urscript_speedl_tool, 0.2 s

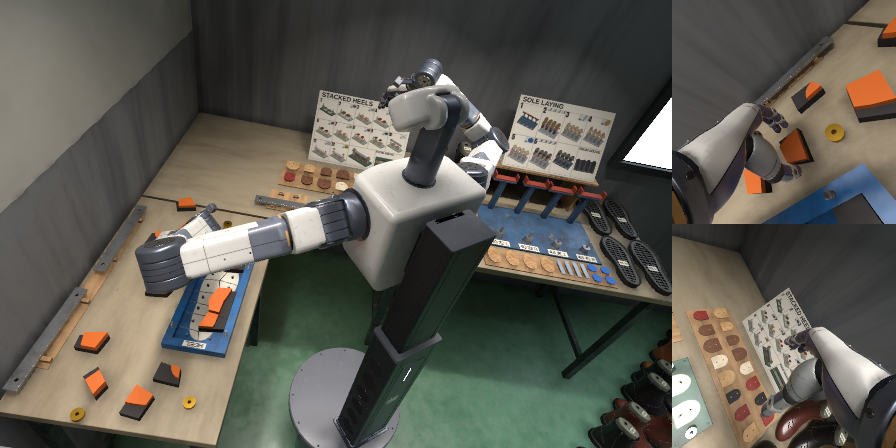R 313 689 1349, 0 100 0, -50 0 86, 96, tips 15 -12 123, 21 106 124, 4 106 125, -13 107 122, -28 104 102. L -343 1019 856, -7 100 1, 98 7 -18, 65, tips 15 -7 125, 24 -87 126, 6 -86 125, -10 -40 66, -22 -40 59. Camera 1066, 11 68 73, 99 -16 0

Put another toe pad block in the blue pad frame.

speedl(in_tool([0.000, 0.000, 0.000, 0.00, 0.00, 0.00]), a=5) # right
rq_move(0) # right
set_thumb([0.000, 0.000, 0.000]) # right
set_index([0.000, 0.000, 0.000]) # right
set_middle([0.000, 0.000, 0.000]) # right
set_ring([0.000, 0.000, 0.000]) # right
set_little([0.000, 0.000, 0.000]) # right
speedl(in_tool([0.000, 0.002, 0.021, 0.00, 0.00, 0.00]), a=5) # left
rq_move(83) # left
set_thumb([0.000, 0.000, 0.000]) # left
set_index([0.000, 0.000, 0.000]) # left
set_middle([0.000, 0.000, 0.000]) # left
set_ring([0.000, -0.006, 0.000]) # left
set_little([0.000, 0.000, 0.000]) # left
